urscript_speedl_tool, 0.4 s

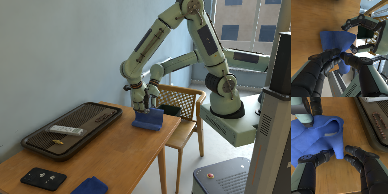R -41 596 1111, -39 75 -54, -81 0 58, 30, tips 0 -27 176, 15 25 178, -15 26 178. L -20 521 1022, 20 91 38, 36 -42 83, 0, tips 0 13 177, 15 -8 179, -15 -7 178. Camera 1384, -1 41 91, 100 4 0

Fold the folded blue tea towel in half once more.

speedl(in_tool([0.000, 0.000, 0.000, 0.00, 0.00, 0.00]), a=5) # right
rq_move(227) # right
set_thumb([0.000, 0.019, 0.000]) # right
set_index([0.000, -0.019, 0.000]) # right
set_middle([0.000, -0.019, 0.000]) # right
speedl(in_tool([0.000, 0.000, 0.000, 0.00, 0.00, 0.00]), a=5) # left
rq_move(255) # left
set_thumb([0.000, 0.000, 0.000]) # left
set_index([0.000, 0.000, 0.000]) # left
set_middle([0.000, 0.000, 0.000]) # left
